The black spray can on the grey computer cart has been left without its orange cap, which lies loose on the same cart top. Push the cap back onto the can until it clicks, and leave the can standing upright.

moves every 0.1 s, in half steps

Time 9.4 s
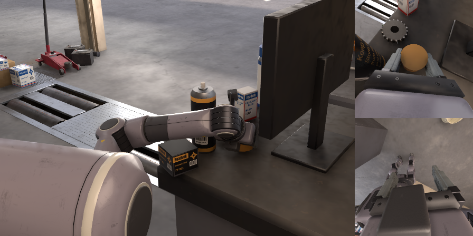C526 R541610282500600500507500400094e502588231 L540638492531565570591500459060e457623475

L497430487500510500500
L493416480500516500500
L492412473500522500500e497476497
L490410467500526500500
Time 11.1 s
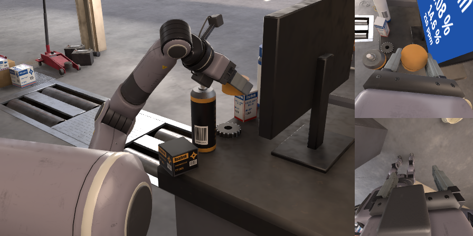C526 R542610282500600500507500400094e502588231 L532589471564564542555500416060e458610473

L453500567501520496500
L444498579501524496500
L444498577501524496500
L451500566501520496500
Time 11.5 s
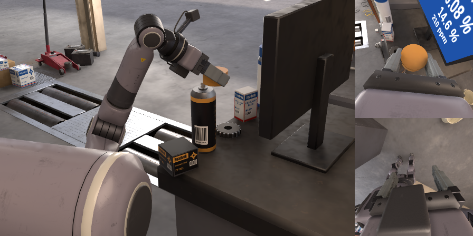C526 R541610282500600500507500400094e502588231 L521589486572562531540499408060e451619475

L465508549502516499500
L475516533502512499500
L487522519
L494524509
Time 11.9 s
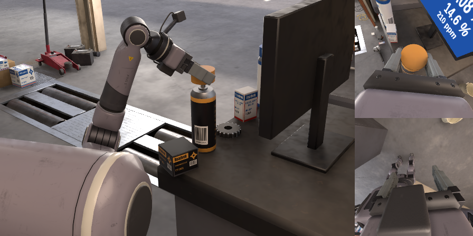C526 R541610282500600500507500400094e502588231 L516591494575561525532500405060e447625476

L500522502
L500516500
L500516500
L500516500
